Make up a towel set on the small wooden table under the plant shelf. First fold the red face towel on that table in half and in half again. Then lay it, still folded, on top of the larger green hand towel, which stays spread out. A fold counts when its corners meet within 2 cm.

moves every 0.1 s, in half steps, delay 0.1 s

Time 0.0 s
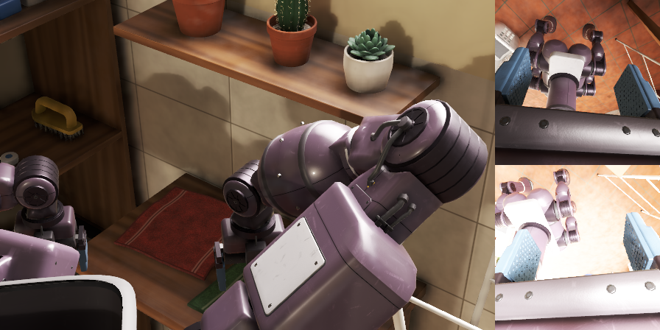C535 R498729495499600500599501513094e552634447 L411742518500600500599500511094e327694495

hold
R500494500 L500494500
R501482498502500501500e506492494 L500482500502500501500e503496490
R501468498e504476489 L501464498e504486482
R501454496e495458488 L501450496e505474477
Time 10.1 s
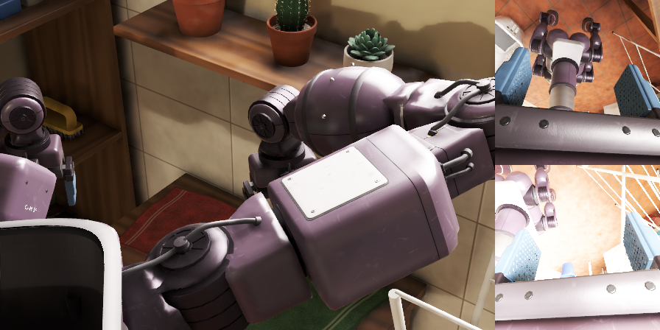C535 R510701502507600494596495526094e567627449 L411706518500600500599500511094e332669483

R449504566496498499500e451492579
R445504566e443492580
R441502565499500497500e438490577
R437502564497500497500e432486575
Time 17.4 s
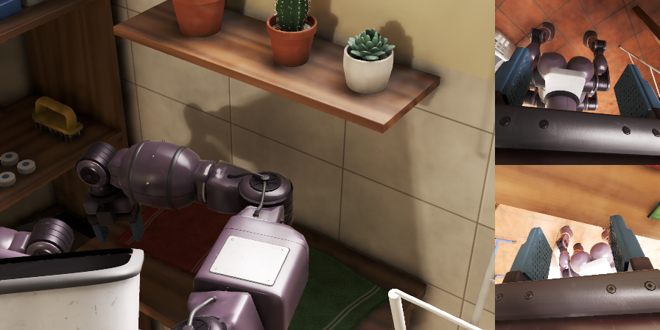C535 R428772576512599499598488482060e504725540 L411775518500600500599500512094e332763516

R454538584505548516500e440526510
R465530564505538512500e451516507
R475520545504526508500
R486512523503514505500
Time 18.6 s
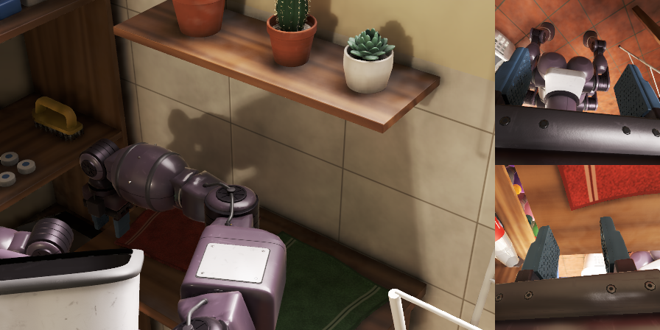C535 R421785597500600500586500448040e488734543 L411775518500600500599500512094e331763516

R512550521
R506540508
R501532503
R500526500
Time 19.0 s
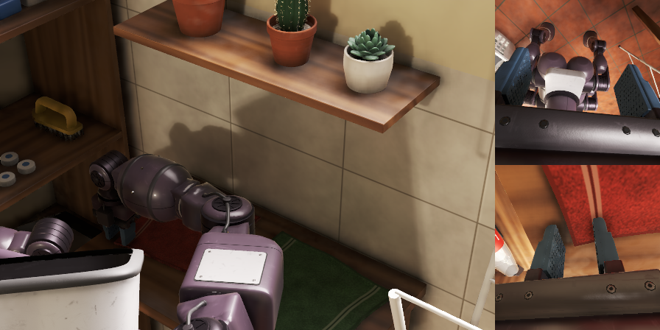C535 R423795601500600500586500448034e487740542 L411775518500600500599500512094e332763516

hold
R500516500
hold
hold
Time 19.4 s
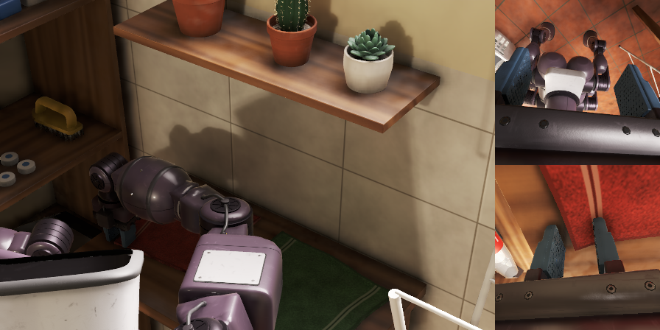C535 R423795601501600500586500448034e486740542 L411775517500600500599500512094e331763516

R500512500
R500508500499500502487
hold
R501508498
hold
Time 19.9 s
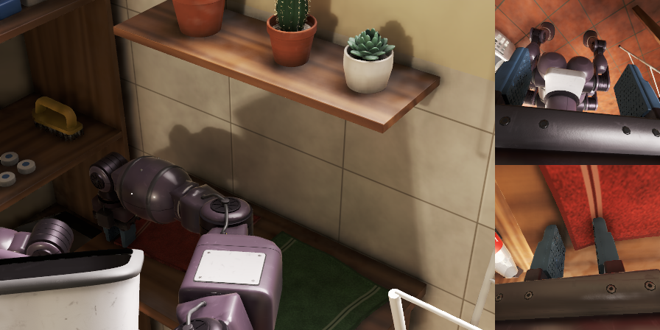C535 R423795601501600500586499448034e486740542 L411775518500600500599500512094e331764516

hold
hold
R498508499500500500497
hold
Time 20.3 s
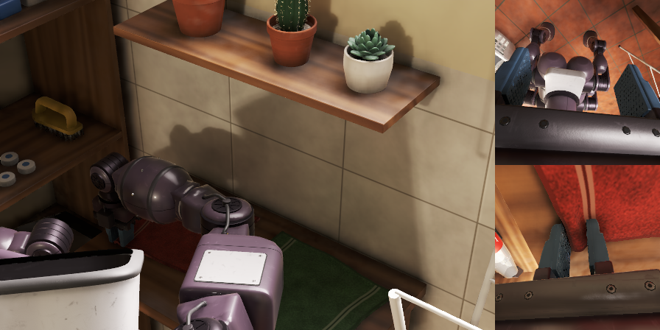C535 R423795601501600500586499448019e486740542 L411775518500600500599500512094e331763516

R498508499499500502491
R503508497
R508508494499500502497
R513508492500500500500
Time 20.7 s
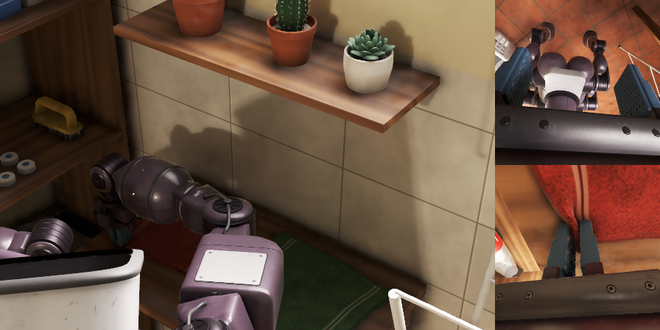C535 R424795600500600500586500448006e487740542 L411775518500600500599500512094e331763516

R513508492e520496498
R510508495
R505508497
hold
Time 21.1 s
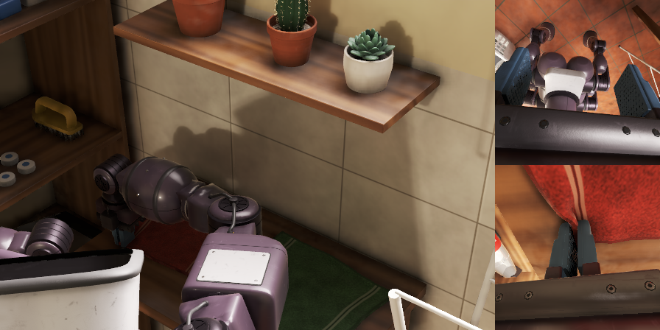C535 R425795599500600500586500448006e490740542 L411775518500600500599500512094e331763516

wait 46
R504504499
R508488496
R513468494
R521454488
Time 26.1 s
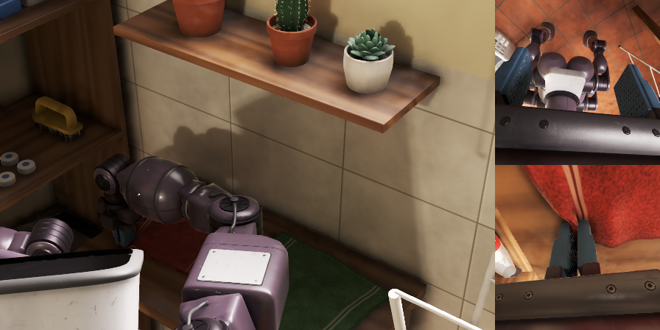C535 R426795599500600500586500448006e491739542 L411775518500600500599500512094e332763516

R530450480
R538458472
R545464470
R553468465
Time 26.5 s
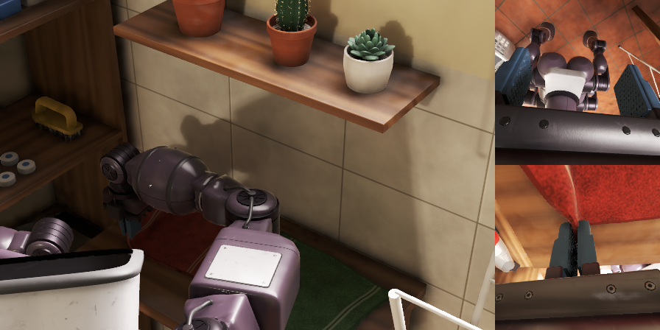C535 R432785595500600500586500449006e499735541 L411774518500600500599500512094e332763516

R560472463e572476479
R563482460
R564490458
R562500457
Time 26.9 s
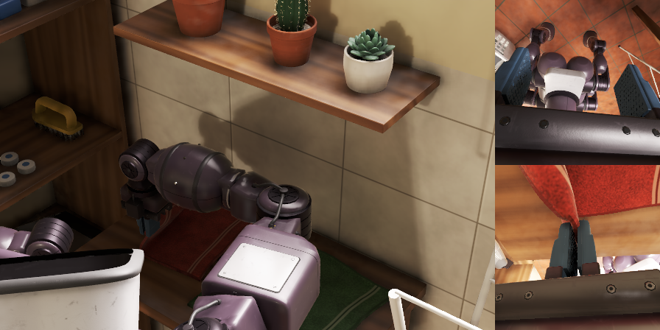C535 R443779588500600501586500449006e514730537 L411774518500600500599500512094e331763516

R561506461
R556514463
R550522468
R543530472
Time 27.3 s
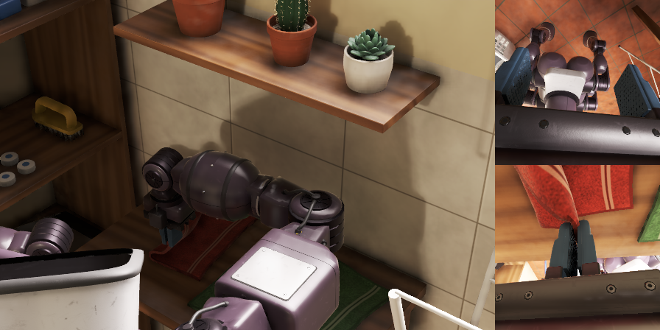C535 R456780579500600501586500448006e527729531 L411775518500600500599500512094e331763516

R536536478500502500500
R526542485
R516544490e511508491
R506530496
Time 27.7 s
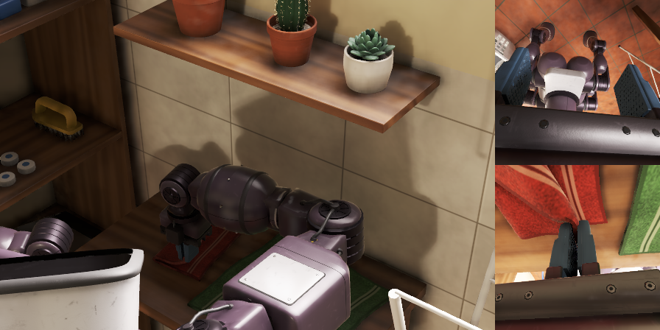C535 R463787575500600501585500448006e535731526 L411775518500600500599500512094e331763516

hold
R501500498
hold
hold
hold
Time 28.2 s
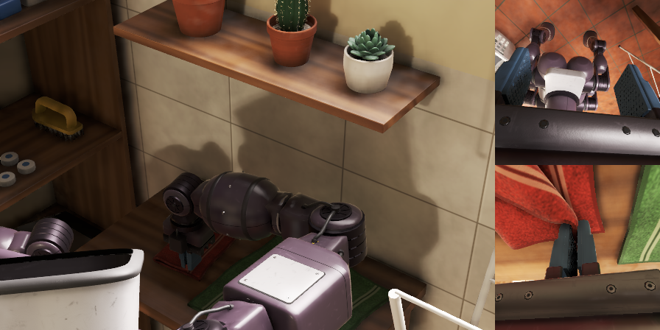C535 R464790574500600501585500448006e535732525 L411775518500600500599500512094e331763516

R514506494
R525512487500500500524
R523510488
hold
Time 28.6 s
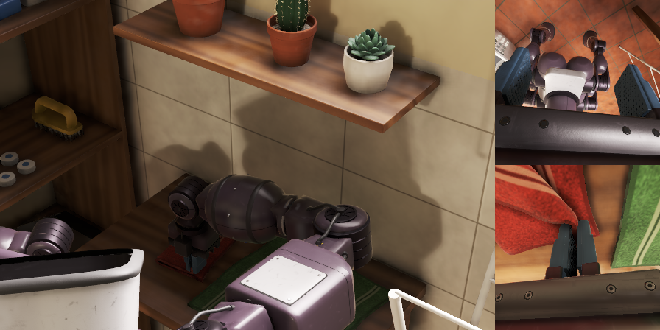C535 R468792572500600500585500448006e537732524 L411775518500600500599500512094e331763516

hold
R500502500
hold
R500498500
